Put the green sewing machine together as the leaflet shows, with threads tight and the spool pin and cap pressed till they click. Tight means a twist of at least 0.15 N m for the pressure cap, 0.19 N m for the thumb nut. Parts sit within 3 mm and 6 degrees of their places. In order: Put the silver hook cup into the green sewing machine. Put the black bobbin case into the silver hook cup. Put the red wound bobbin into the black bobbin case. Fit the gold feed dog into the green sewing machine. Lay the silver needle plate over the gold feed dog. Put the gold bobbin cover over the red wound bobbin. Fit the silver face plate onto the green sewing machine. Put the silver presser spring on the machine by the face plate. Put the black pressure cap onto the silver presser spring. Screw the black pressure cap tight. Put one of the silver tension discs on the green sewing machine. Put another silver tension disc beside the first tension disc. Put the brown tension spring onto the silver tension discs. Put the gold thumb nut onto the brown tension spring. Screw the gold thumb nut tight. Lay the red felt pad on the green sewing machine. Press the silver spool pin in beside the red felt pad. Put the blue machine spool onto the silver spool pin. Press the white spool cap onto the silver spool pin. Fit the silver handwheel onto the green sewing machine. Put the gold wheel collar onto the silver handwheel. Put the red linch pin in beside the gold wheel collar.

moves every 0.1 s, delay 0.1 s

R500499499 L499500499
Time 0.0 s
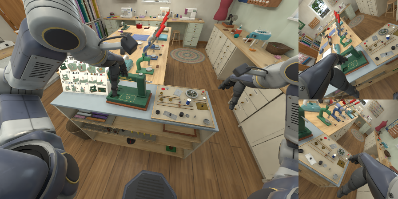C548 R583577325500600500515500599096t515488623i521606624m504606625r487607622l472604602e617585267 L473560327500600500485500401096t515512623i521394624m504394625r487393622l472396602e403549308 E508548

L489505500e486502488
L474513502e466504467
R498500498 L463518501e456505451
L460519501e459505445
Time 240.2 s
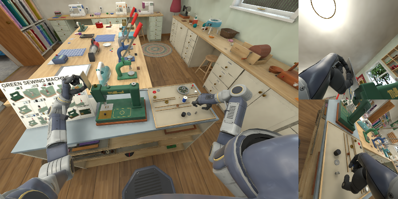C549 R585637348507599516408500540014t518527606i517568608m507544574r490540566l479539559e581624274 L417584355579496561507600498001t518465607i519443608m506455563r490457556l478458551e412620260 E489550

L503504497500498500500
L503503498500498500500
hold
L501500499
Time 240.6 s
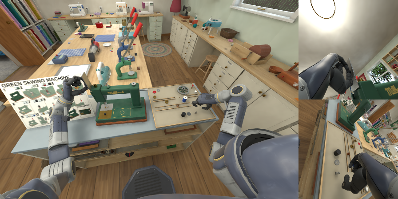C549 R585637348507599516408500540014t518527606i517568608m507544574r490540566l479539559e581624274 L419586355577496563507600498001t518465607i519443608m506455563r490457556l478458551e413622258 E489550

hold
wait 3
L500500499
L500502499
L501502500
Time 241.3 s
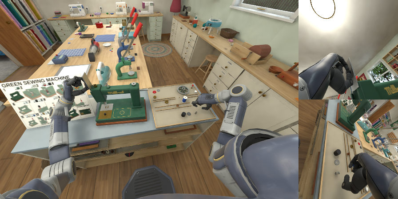C549 R585637348507599516408500540014t518527606i517568608m507544574r490540566l479539559e581624274 L419586355577496563507600498001t518465606i519443608m506455563r490457556l478458551e414622258 E489550

L501502500
L501502499t502490496i502511493
hold
hold
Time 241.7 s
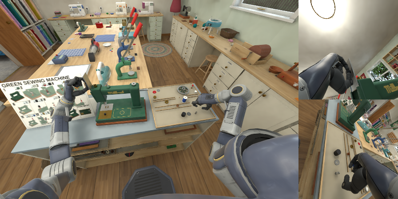C549 R585637348507599516408500540014t518527606i517568608m507544574r490540566l479539559e581624274 L419587356577496563507600498001t518465606i518443608m506455563r490457556l478458551e414622258 E489550

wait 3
L501500498
L500499498
hold
hold
L500500499
L500502499
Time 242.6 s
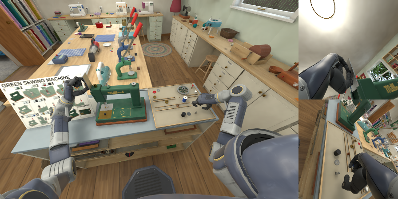C549 R585637348507599516408500540014t518527606i517568608m507544574r490540566l479539559e581624274 L419587355577496563507600498001t518465607i518443608m506455563r490457556l478458551e414622258 E489550

L500503498
L501504498
hold
hold
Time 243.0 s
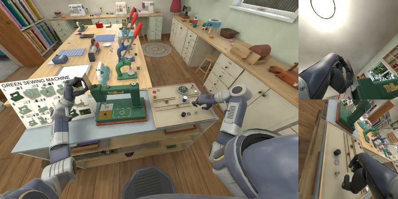C549 R585637348507599516408500540014t518527606i517568608m507544574r490540566l479539559e581624274 L418587355577496563507600498000t518464607i518442609m506455563r490457556l478458551e414622258 E489550

Lt502493496i503513491
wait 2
L501501499
L501498499
L501497499
L500497499
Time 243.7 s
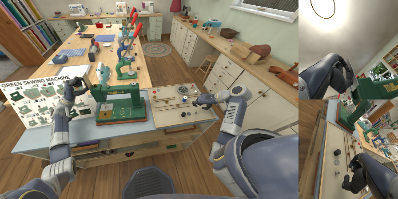C549 R585637348507599516408500540014t518527606i517568608m507544574r490540566l479539559e581624274 L419587356577496563506600498001t518465606i518443608m506455563r490457556l478458551e414622259 E489550

hold
hold
hold
hold
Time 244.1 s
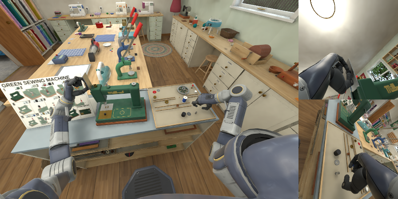C549 R585637348507599516408500540014t518527606i517568608m507544574r490540566l479539559e581624274 L419587356577496563507600498002t518466606i519443608m506455563r490457556l478458551e414622259 E489550

hold
L501499500
L501499501
hold
hold
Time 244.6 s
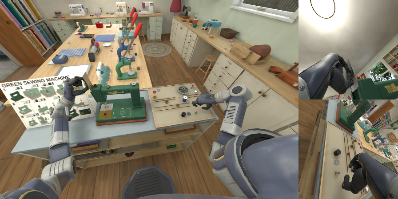C549 R585637348507599516408500540014t518527606i517568608m507544574r490540566l479539559e581624274 L419586356577496563507600498002t518466606i519443608m506455563r490457556l478458551e414622259 E489550

hold
L500499498502500499500
L500500498503500500500
L501501498503499500500
L502501498503499500500
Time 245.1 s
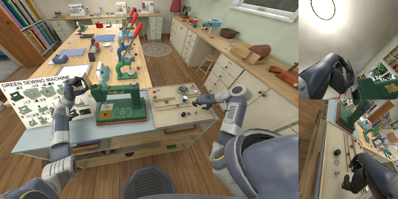C549 R585637348507599516408500540014t518527606i517568608m507544574r490540566l479539559e581624274 L419587356577494564507600501002t518466606i519443608m506455563r490457556l478458551e414622260 E489550

hold
hold
L501501498
L501502498
hold
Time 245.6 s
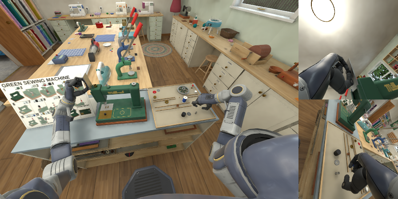C549 R585637348507599516408500540014t518527606i517568608m507544574r490540566l479539559e581624274 L419587356577493564507600503002t518466606i519443608m506455563r490457556l478458551e414622260 E489550

hold
hold
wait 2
L501503499
L500507499
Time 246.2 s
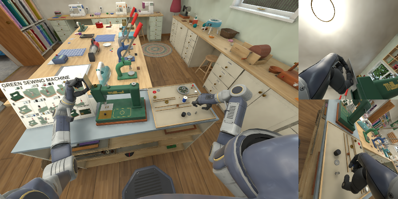C549 R585637348507599516408500540014t518527606i517568608m507544574r490540566l479539559e581624274 L419588356577493564507600503002t518466606i519443608m506455563r490457556l478458551e414622260 E489550

L500508499
L500508498
L500509498
L501508499
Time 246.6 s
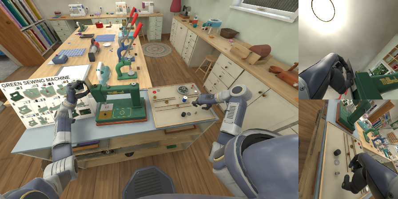C549 R585637348507599516408500540014t518527606i517568608m507544574r490540566l479539559e581624274 L419592355577493564507600503002t518466606i519443608m506455563r490457556l478458551e415622260 E489550

L501505499
hold
hold
hold
L500504499
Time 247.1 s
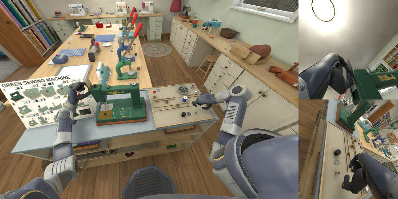C549 R585637348507599516408500540014t518527606i517568608m507544574r490540566l479539559e581624274 L419594355577493564507600503002t518466606i519443608m506455563r490457556l478458551e415622260 E489550

L500510500
L500514500
L500515499
L501515498
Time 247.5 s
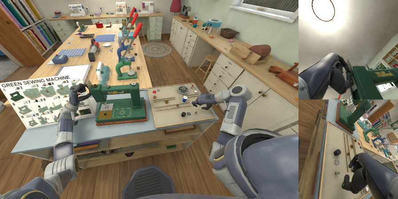C549 R585637348507599516408500540014t518527606i517568608m507544574r490540566l479539559e581624274 L419598356577493564507600503002t518466606i519443608m506455563r490457556l478458551e415622261 E489550

L502514498
L501511498
L500507498
L500505498
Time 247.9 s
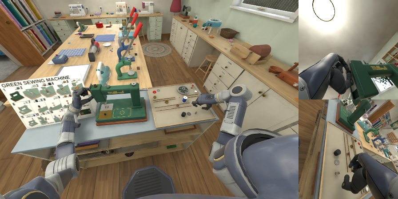C549 R585637348507599516408500540014t518527606i517568608m507544574r490540566l479539559e581624274 L419604355577493564507600503002t518466606i519443608m506455563r490457556l478458551e416622262 E489550

L500503498
hold
hold
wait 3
L501501499
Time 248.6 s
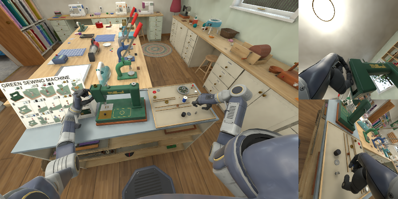C549 R585637348507599516408500540014t518527606i517568608m507544574r490540566l479539559e581624274 L419606355577493564507600503002t518466607i519443608m506455563r490457556l478458551e415621262 E489550

L501503499t500491497
L501503499
L501502499
L501501499
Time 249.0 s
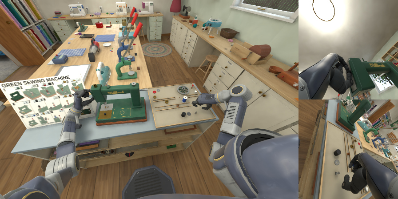C549 R585637348507599516408500540014t518527606i517568608m507544574r490540566l479539559e581624274 L419608355577493564507600503002t518466607i519443608m506455563r490457556l478458551e416621263 E489550

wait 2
Lt501493498i502509495
Lt500498499i500503498
Lt500501500i500499500
Lt500502500i500498500
Lt500504500i499496500
Lt500505501i499495500
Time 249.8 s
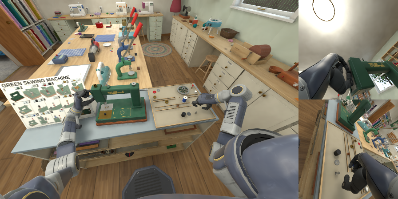C549 R585637348507599516408500540014t518527606i517568608m507544574r490540566l479539559e581624274 L419608355577493564507600503004t518467606i519442608m506455563r490457556l478458551e416621263 E489550

Lt500507502i499493500m500501505r500502504l500502504
Lt500506502m500500506r500501503l500501503
Lt500506500m500500506r500502507l501502506
Lm500500506r500500504
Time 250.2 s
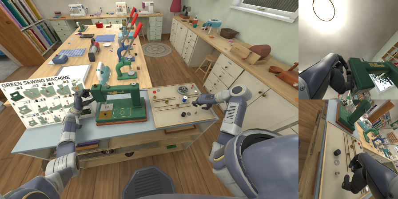C549 R585637348507599516408500540014t518527606i517568608m507544574r490540566l479539559e581624274 L419608355577493564507600503013t517473607i517435608m506456568r490458559l478460554e416621263 E489550

Lm500501505r500500504l500500503
Lt500501500m500501504r500500502l500500502
Lr500500502l500500502
Lt500499500
